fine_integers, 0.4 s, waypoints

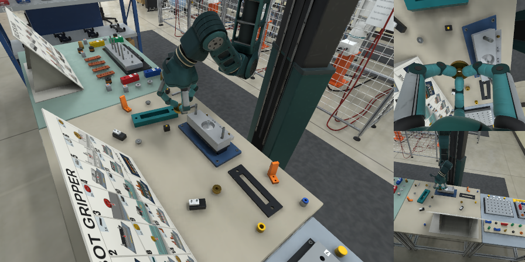R 304 128 152, 0 -2 -100, -94 34 -1, 14, tips 0 -15 135, 13 8 135, -13 8 135. Base. Camera 345 659 551, -13 -72 -68, -99 14 4
30382,12806,15198,17936,-25676,255,1423,0,-1541,13533,1335,771,13509,-1335,771,13506,0,0,0

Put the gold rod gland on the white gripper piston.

29969,12802,15373,17976,-25740,302,0,0,-1091,13204,435,371,12809,-435,371,12906,-7929,0,1
